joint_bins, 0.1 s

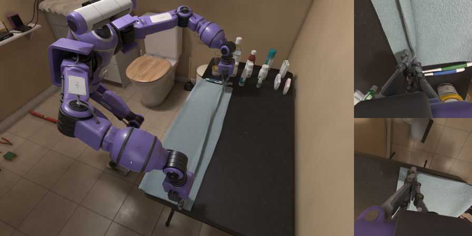R joints 114 79 -99 67 -73 64 -80, 708 -436 36, 10 0 -99, -99 0 -10, 0. L joints 112 79 -92 77 99 -66 -68, 702 366 35, 10 -1 -99, -99 0 -10, 0. Torso joints 304. Camera 810 -735 833, -26 64 -72, 93 38 0

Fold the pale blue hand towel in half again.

128 128 128 128 128 128 128 64 128 128 128 127 128 127 127 64 128
